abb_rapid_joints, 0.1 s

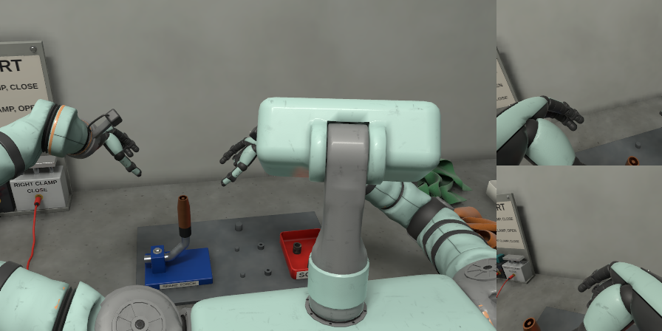R joints 74 28 -36 113 72 -98 130, 502 72 262, 5 75 -66, 100 -8 -1, 44, tips 13 1 105, 13 78 105, 5 36 62. L joints 122 101 -98 119 -89 48 -128, 493 242 304, 8 -61 -79, -99 -14 0, 64, tips 13 -1 104, 20 -77 106, 5 -77 105. Torso joints 230. Base. Camera -357 172 805, 84 -14 -52, -16 -99 1
T_ROB_R: MoveAbsJ [73.7,28.4,-35.6,113.1,72.4,-98.0,129.7], vmax, fine, tool0;
T_ROB_R: g_MoveTo 43.7;
T_ROB_R: Set_thumb [12.9,0.8,104.6];
T_ROB_R: Set_index [13.3,77.8,105.1];
T_ROB_R: Set_middle [5.1,36.3,61.9];
T_ROB_L: MoveAbsJ [122.1,101.3,-98.5,118.8,-89.2,48.2,-127.7], vmax, fine, tool0;
T_ROB_L: g_MoveTo 63.8;
T_ROB_L: Set_thumb [13.1,-0.9,104.4];
T_ROB_L: Set_index [20.2,-77.3,105.6];
T_ROB_L: Set_middle [5.2,-77.1,105.0];
Set_torso [230.1];
Set_base [0.0,0.0,0.0];

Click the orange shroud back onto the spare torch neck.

T_ROB_R: MoveAbsJ [74.4,29.6,-34.6,113.5,74.6,-98.8,129.8], vmax, fine, tool0;
T_ROB_R: Set_thumb [12.9,0.3,104.3];
T_ROB_R: Set_index [13.2,77.9,105.1];
T_ROB_R: Set_middle [4.8,36.7,61.5];
T_ROB_L: Set_thumb [13.1,-0.8,104.4];
T_ROB_L: Set_index [20.2,-77.5,105.6];
T_ROB_L: Set_middle [5.2,-77.2,105.0];
